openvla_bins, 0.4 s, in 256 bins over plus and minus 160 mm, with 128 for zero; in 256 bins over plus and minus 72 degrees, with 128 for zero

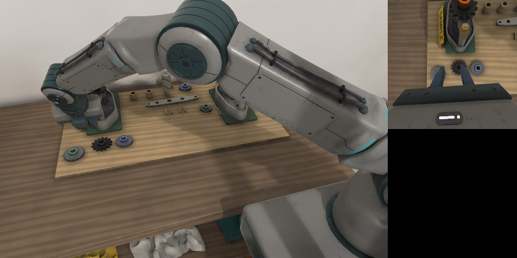R -308 -16 804, -13 36 92, 96 -19 21, 37. Base. Camera 613, -1 -77 -64

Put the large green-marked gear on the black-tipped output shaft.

93 168 138 128 120 122 86 128 128 128
